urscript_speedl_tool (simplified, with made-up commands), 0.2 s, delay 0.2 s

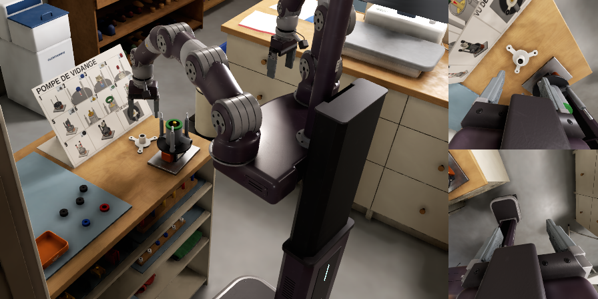R 247 850 1540, 0 100 0, 67 0 74, 94. L -222 1016 1471, -1 100 1, 100 1 7, 75. Base. Camera 1159, 4 62 78, 100 -6 0

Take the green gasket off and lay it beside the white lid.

right: speedl(in_tool([0.000, 0.000, 0.000, 0.00, 0.00, 0.00]), a=5)
right: rq_move(0)
left: speedl(in_tool([-0.110, 0.169, -0.078, -0.02, 0.00, -0.05]), a=5)
left: rq_move(52)
set_base([0.000, 0.000, 0.00])
